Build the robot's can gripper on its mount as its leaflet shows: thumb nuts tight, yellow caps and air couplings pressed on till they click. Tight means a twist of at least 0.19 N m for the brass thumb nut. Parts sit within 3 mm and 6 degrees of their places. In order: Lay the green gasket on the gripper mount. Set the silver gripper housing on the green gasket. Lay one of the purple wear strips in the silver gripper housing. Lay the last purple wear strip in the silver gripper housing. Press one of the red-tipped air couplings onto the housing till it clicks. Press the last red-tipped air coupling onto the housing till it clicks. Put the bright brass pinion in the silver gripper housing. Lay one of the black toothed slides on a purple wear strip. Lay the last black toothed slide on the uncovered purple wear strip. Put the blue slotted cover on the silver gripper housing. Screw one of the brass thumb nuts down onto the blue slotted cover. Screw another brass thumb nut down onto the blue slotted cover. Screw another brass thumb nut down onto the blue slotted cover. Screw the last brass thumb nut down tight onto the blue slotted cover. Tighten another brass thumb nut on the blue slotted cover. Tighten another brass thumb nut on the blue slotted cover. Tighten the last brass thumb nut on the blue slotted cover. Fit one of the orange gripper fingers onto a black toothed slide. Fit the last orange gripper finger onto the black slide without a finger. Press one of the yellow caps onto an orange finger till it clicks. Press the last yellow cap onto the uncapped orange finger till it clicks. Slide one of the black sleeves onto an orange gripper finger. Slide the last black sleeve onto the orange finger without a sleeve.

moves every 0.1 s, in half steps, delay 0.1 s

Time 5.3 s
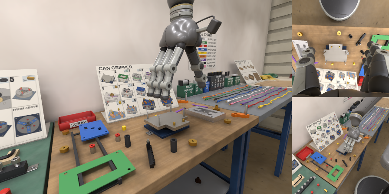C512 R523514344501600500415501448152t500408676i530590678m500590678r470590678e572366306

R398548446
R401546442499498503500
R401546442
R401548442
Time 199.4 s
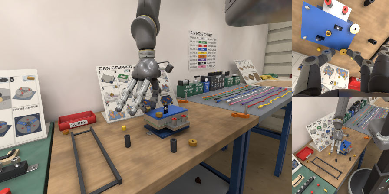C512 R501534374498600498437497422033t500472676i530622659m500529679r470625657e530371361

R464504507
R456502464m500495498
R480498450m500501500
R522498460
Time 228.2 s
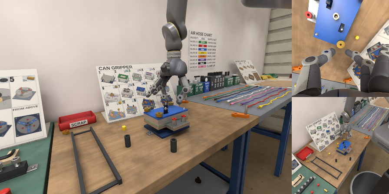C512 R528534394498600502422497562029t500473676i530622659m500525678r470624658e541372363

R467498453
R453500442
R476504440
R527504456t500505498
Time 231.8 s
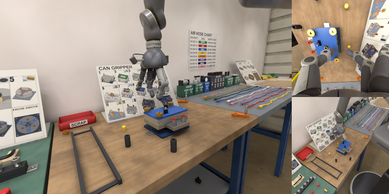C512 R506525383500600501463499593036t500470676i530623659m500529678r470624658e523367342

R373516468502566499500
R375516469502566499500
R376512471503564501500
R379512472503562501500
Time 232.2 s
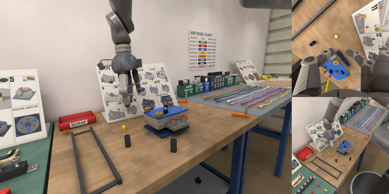C512 R477528376502600501514498599036t500470676i530623659m500529678r470624658e504379323

R378512474503562501500
R377516477503562501500
R378520481503562501500
R385526491503556501500
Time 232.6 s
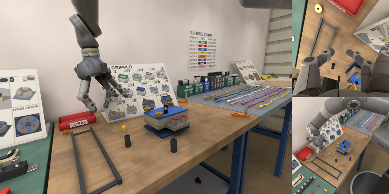C512 R450530370504600502558497581036t500470676i530623659m500529678r470624658e493396310

R395530499503546503500
R408534505502538504500
R423536509502532504500
R442536512502524504500
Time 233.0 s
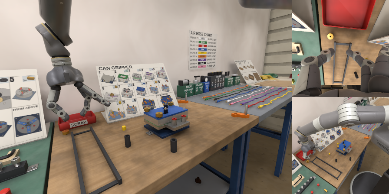C512 R426537368505600502584495554036t500470676i530623659m500529678r470624658e488419310

R459528511500514504500
R476516510500508504500
hold
hold
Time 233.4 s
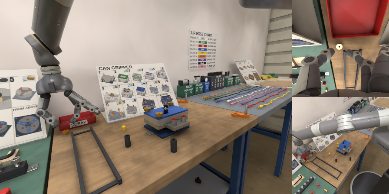C512 R416543370504600501590495542036t500470676i530623659m500529678r470624658e489434317

hold
hold
R500510500
R499522498
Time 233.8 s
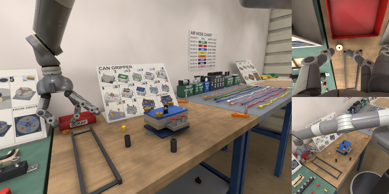C512 R416543370504600501590496542036t500470676i530623659m500529678r470624658e488433317

R499532498
R500534500
R500526500
R500518500
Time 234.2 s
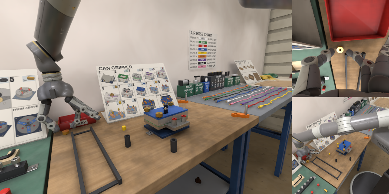C512 R416549370504600501590496543036t500470676i530623659m500529678r470624658e489439319

R500510500
R500506500
R500502500
Rt500499500
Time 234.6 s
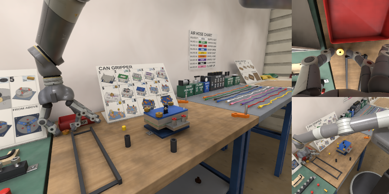C512 R416552370503600501590496543035t500470676i530623659m500529678r470624658e490441320

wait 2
Rt500505500i500502498m500495500
hold
Rt500505500m500495500
Rt500505500m500495500
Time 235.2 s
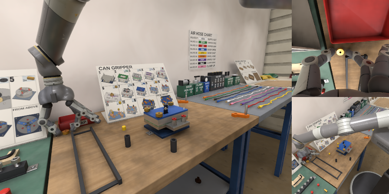C512 R416552370503600501590497543030t500472676i530622659m500525678r470624658e490441320

Rt500505500m500495500
Rt500505500m500495500
Rt500505500m500495500
Rt500502499m500497499
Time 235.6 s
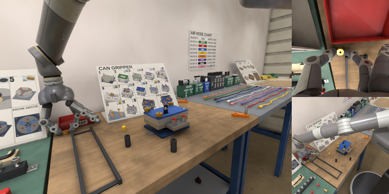C512 R416552369503600501590497543020t500477676i530622660m500521679r470624658e490441320

Rt500504498i500501499m500493497r500499501
Rt500507497i500497503m500488495r500495505
Rt500508497i500493506r500491508
Rt500508497i500491507r500492507
Ri500492506m500489496r500492506
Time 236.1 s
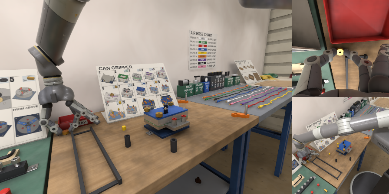C512 R416552370503600501590496543018t500477676i530618663m500519678r470619662e490441320

Ri500494504r500492505
Ri500496503
Ri500496503
hold
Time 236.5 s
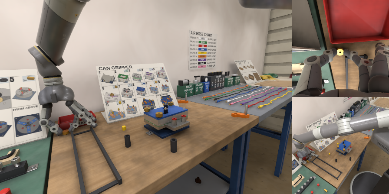C512 R416552370503600501590496543018t500478675i530610669m500519678r470605672e490441320

Ri500499501r500504497
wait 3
R499500498
hold
hold
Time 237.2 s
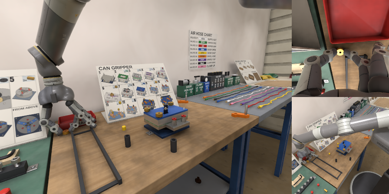C512 R416552370504600501590496543018t500478675i530607671m500519678r470604673e490441320

R501486497
R504468498500498500500
R517452495500494500500
R538448492500490500500
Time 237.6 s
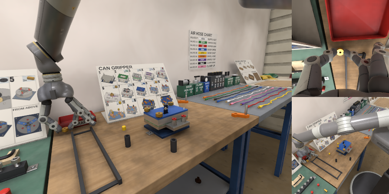C512 R416548369503600501590496544018t500478675i530607671m500519678r470602674e489438318

R558452488500484500500e490410448
R573460488501478497500
R584466492501474497500
R600468498499466498500
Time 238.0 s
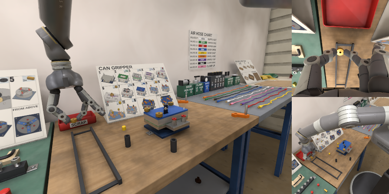C512 R430538367503600502583497556018t500478675i530607671m500519678r470602674e487418308

R615470503499460498500
R622472506499456498500
R625476507499454498500
R625480507499454498500
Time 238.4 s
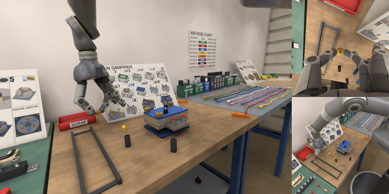C512 R455532367501600503562497579018t500478675i530607671m500519678r470602674e493395307

R626482509498456496500e544426542
R628480508498456496500e551430548
R629478507499454498500e559432557
R627478506499454498500
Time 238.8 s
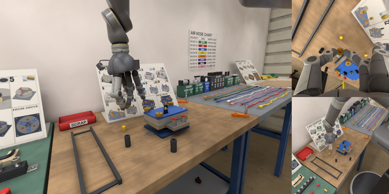C512 R483528369501600503531497595018t500478675i530607671m500519678r470602674e503377317

R623482503499456498500
R620490505499458498500
R617498508499458498500
R613506510499458498500e570482572
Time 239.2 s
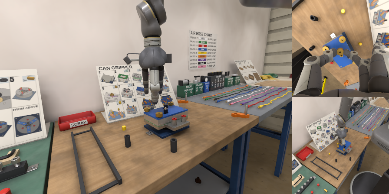C512 R510525370500600504497496600018t500478675i530607671m500519678r470602674e520364332

R608512508497462499500e567492569
R592516506499468498500
R570518505499476498500
R538520503499486498500
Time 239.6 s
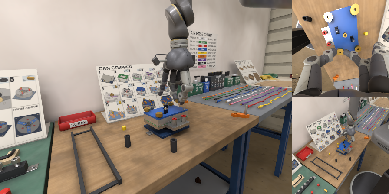C512 R531527372499600504470496595018t500478675i530607671m500519678r470602674e536361348

R516518502
hold
R500502500500500500500
hold
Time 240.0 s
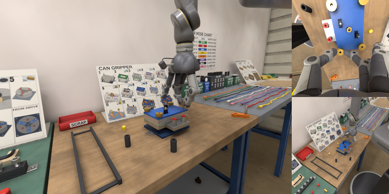C512 R535530372500600503466497594018t500478675i530607671m500519678r470602674e540364355

hold
hold
hold
R500502500
R503506501
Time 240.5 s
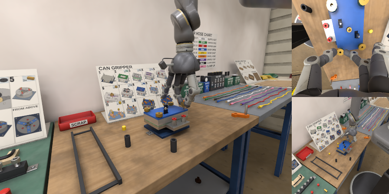C512 R535530372500600503466497594018t500478675i530607671m500519678r470602674e540364355

R502508499
R500508500
R500506500
R500504500
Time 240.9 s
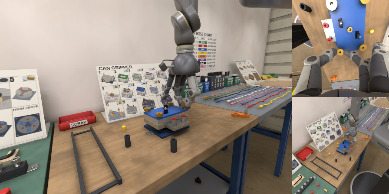C512 R535532372500600503466497594018t500478675i530607671m500519678r470602674e541365356

R499506498
hold
R499502498
hold
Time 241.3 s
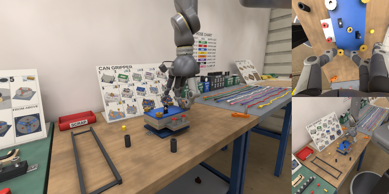C512 R535533372500600504466497594018t500478675i530607671m500520678r470602674e541366357

hold
R499502498501526502500
R499502498501556502500
R500502500500566500500
R500504500500566500500
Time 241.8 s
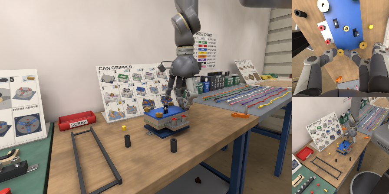C512 R535533372500600504486496599018t500478675i530607671m500520678r470602674e541366358

R500504500500568500500
R500502500500568500500
R500504500500566500500
R500504500500562500500
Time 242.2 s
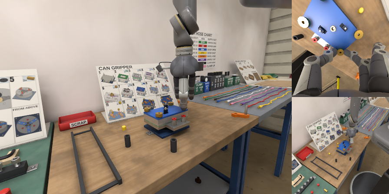C512 R535533372502600504536496593018t500478675i530607671m500520678r470602674e537366355

R500502500500540500500
hold
hold
R502502499498500501500t500505499i500501499m500491497r500505497
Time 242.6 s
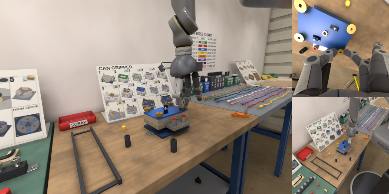C512 R535533372502600503562496578018t500479675i530607671m500520678r470602674e533367352

R511502500t500502500i500501500m500497499r500502499
R532500499498500501500t500499500i500501500m500501500r500501500
R550500500t500498499m500503500
R523500512t500499499m500505500
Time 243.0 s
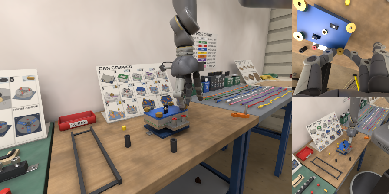C512 R537533372502600502562497579020t500476676i530606672m500519677r470603673e537366355

R477500523t500500499r500498501
R451500534t500501499i500504498m500503500r500502499
R451498543
R460500508t500505498r500503498
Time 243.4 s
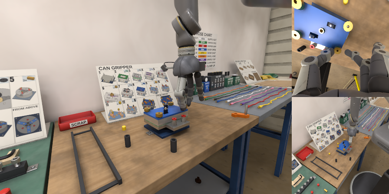C512 R534533376502600502562498579031t500470676i530607671m500524678r470603673e529369350

R464500463i500505497r500506496
R493498453t500501500i500509493r500512491
R527498467t500499501i500511491r500511492
R544502470i500509492
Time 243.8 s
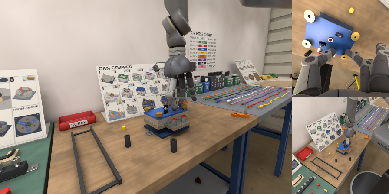C512 R529533372502600502562497579030t500474675i530613667m500527678r470607671e527368347

R543500459m500494499r500506495
R539498485i500503498m500492499
R542498532i500501500r500513490
R520500550i500502499m500499500
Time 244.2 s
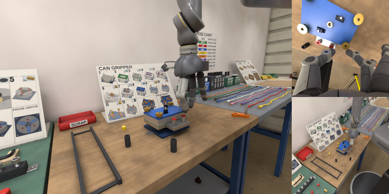C512 R538533367502600502562497579030t500472676i530622659m500526678r470610669e543365358

R481502541i500501499m500501500e437512466
R457500532r500505495
R452500545i500501499r500503497
R457502521t500506499i500503497r500503497
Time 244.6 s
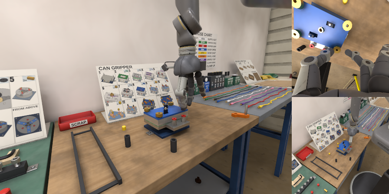C512 R535533376502600501562498579034t500468677i530622660m500525678r470621661e531368351

R457502475t500506499r500503497
R479500452t500502500
R517500458i500504496
R542502467t500499500r500503497
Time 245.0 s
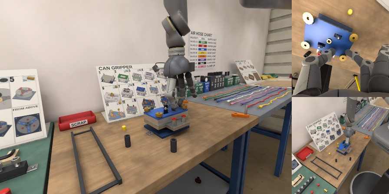C512 R529533372502600502562497579029t500473676i530622660m500525678r470619662e527368347

R547502458r500503497
R543498479m500492499r500506494
R543498525m500492499
R523502549m500498500
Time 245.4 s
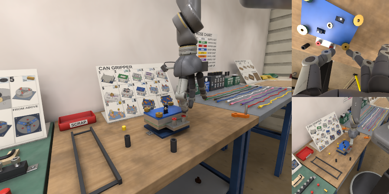C512 R538533367502600502562497579031t500472676i530622660m500527678r470617663e542366358

R486502543m500501500
R462500534
R453500547t500504499
R456502525
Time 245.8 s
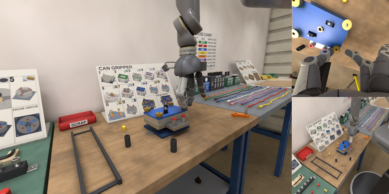C512 R537533374501600501562498579035t500467677i530622660m500525678r470619662e535367354

R457500477t500507499
R478496449t500503500
R514496457t500501500
R539500468t500499500
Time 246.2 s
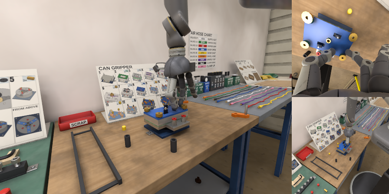C512 R529533372502600502562497579029t500473676i530622660m500526678r470619662e527368348

R546502460m500495499
R545500478m500492498
R544500522m500492498
R522502547m500498500
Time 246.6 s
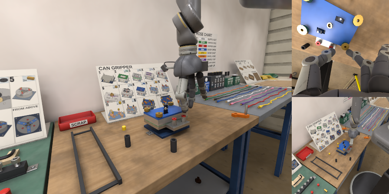C512 R538533367502600502562497579031t500472676i530622660m500527678r470619662e542366358

R484502539m500501500
R461500530
R451500543m500501500
R455500526t500505499
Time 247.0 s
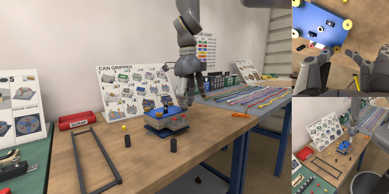C512 R535533375502600501562498579034t500468677i530622660m500525678r470619662e531369352

R455500480t500506498
R476500454t500502499
R516500461
R533500481
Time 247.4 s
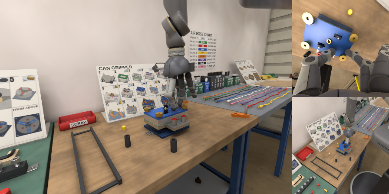C512 R528533373502600502562497579029t500473675i530622660m500525678r470619662e526369347

hold
R508500492m500495499
R499500492t500500501m500495499
R498500496m500493499
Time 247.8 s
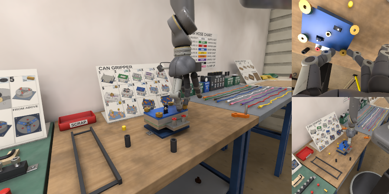C512 R533533371502600502562497579034t500473675i530622660m500530679r470619662e533367352

Rm500491498
Rm500490498
R508502483m500490498
R523502468
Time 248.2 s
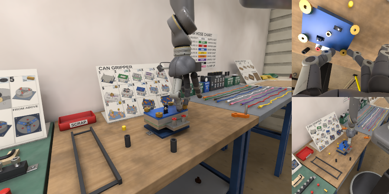C512 R533533371502600502562497579034t500472676i530622660m500530679r470619662e533367352

R537500475m500488497
R542498517m500488497
R528500545m500498499
R491502541m500504501
